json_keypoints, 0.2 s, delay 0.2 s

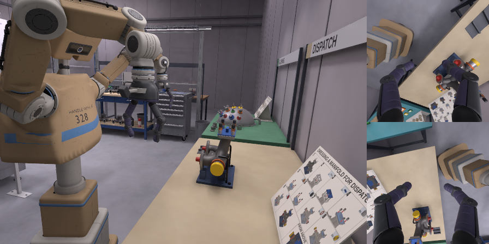R 376 -320 353, 0 0 -100, -87 50 0, 70, tips 0 -43 145, 0 43 146. L 396 311 337, 8 -2 -100, 90 44 6, 60, tips 0 39 146, 0 -38 146. Base. Camera 463 -913 523, 4 98 -22, 100 -3 4
{"right": {"points": [375.9, -320.9, 472.5, 414.6, -342.8, 352.4, 337.0, -297.9, 352.7], "thumb": [0.0, -43.3, 145.5], "index": [0.0, 42.9, 146.4]}, "left": {"points": [386.8, 313.4, 456.2, 431.8, 328.6, 339.0, 360.1, 293.5, 334.2], "thumb": [0.0, 38.5, 146.4], "index": [0.0, -38.0, 146.2]}, "base": [0.0, 0.0, 0.000]}

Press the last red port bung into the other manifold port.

{"right": {"points": [375.9, -320.9, 472.9, 414.7, -342.8, 352.8, 336.9, -297.8, 353.0], "thumb": [0.0, -44.2, 145.4], "index": [0.0, 43.2, 146.4]}, "left": {"points": [374.7, 319.3, 471.4, 409.6, 339.9, 351.5, 339.9, 300.2, 351.2], "index": [0.0, -38.2, 146.2]}, "base": [0.2, 0.0, 0.000]}
